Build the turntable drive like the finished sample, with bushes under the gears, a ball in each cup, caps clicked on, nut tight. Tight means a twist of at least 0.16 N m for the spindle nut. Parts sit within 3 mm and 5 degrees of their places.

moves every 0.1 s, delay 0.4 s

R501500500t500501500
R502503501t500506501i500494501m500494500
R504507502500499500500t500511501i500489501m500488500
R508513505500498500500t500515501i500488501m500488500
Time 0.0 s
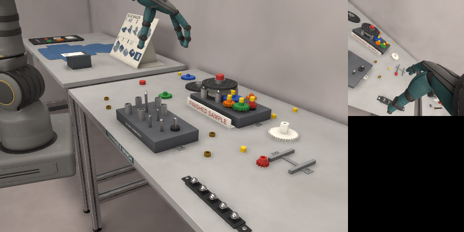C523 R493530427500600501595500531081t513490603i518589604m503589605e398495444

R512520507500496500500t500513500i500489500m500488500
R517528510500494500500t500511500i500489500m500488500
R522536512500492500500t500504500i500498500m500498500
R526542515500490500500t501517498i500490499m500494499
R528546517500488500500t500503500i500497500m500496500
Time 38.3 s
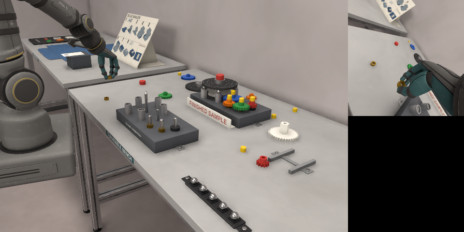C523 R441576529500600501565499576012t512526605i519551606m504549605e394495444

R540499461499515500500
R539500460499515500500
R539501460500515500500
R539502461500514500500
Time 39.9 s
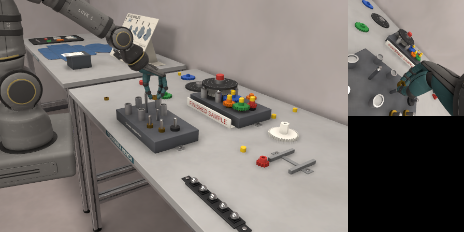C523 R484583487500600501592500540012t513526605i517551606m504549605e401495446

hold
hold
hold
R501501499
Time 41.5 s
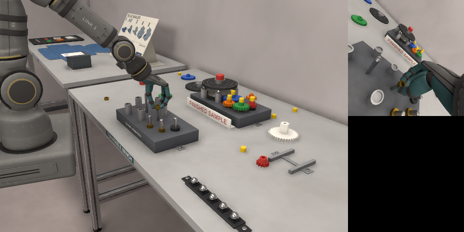C523 R486589485500600502592500539012t512526605i518551606m504549605e405495448

R501504500
R501504500
R500505500
R500506499
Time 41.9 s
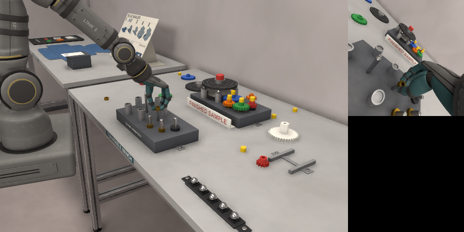C523 R486591485500600501592500539012t512526605i518551606m504549605e406495448

R500507499
R501507499
R501507499
R501508499
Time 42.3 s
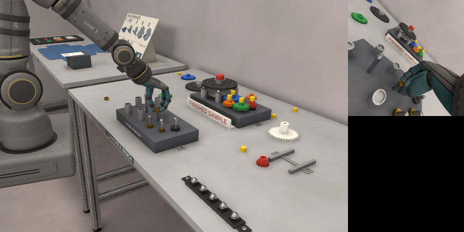C523 R486592486500600501592500539012t512526605i518551606m504549605e407495449

R501508499
R501508500
R500508500t502512496i499492497m500496498
R500508500t502511497i499493498
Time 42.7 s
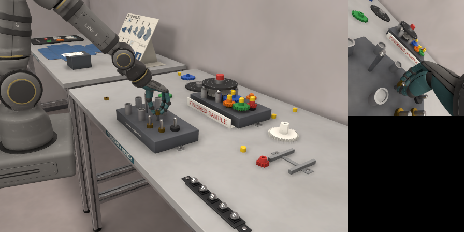C523 R486595485500600501592500539012t512526605i518551606m504549605e408496450

R500508500
R500508499m500497499
R500507499t500511497
R500505499
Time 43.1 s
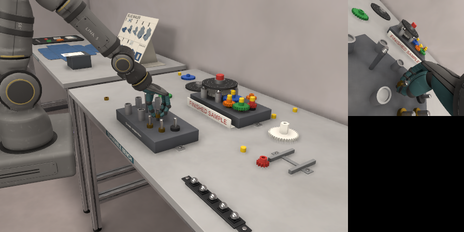C523 R486597485500600501592500539012t513526605i518551606m503549605e410496451

hold
hold
hold
hold
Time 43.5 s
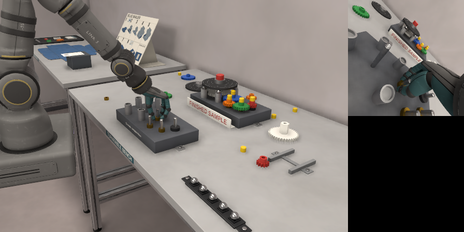C523 R486600485500600501592500539012t513526605i518551606m503549605e412496451

Rt500510497
Rt500504499i500497499m500499499
Rt500499500i500501500m500501500
Rt500499500m500501500
Rt500498500i500502500m500502500
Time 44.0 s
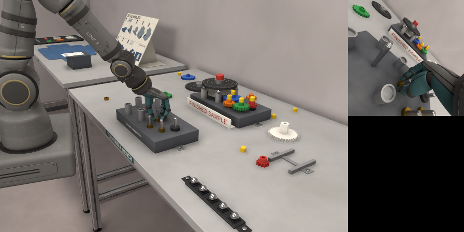C523 R486600485500600501592500539012t513526605i518551606m503549605e412496451

Rt500498500i500502500m500502500
Rt500496500i500504500m500504500
Rt500492500i499509499m500510500
Rt500489500i499512499m500514500
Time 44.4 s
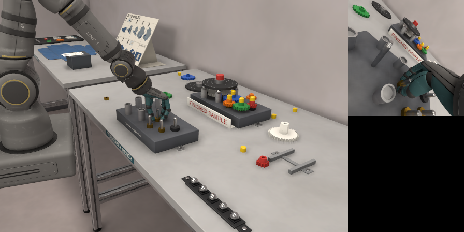C523 R486600485500600501592500539015t513524605i519553606m503551606e412496451

Rt500492500
Ri500505500
Ri500501500
Rm501500500
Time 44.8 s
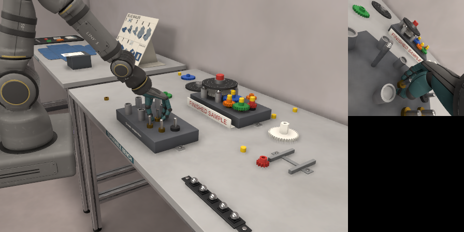C523 R486600485500600501592500539031t513517605i518561606m503560606e412496451

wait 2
R501497499
R501493499
R502484500
R502476501
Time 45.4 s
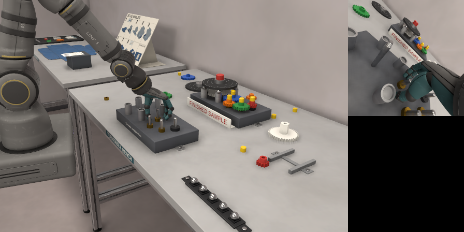C523 R486600485500600501592500539041t513512605i518566605m504566606e412496451

R502466501
R501458501e475496484
R496451504
R490448511500499500500
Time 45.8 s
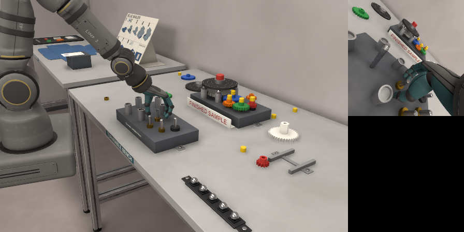C523 R486596485500600502592499539041t513512605i518566605m504566606e409496450

R481454521500497500500
R474464533499495500500
R468478541499492500500
R464489545499491500500
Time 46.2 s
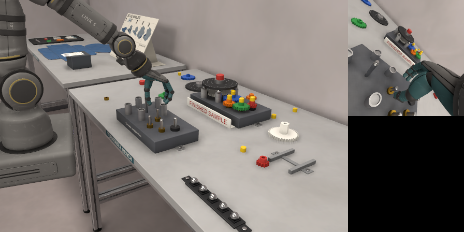C523 R485582487500600502592499539041t513512605i518566605m504566606e401495444

R462495547500490500500
R461498548500490501500
R461501548500489501500
R461504548501488501500
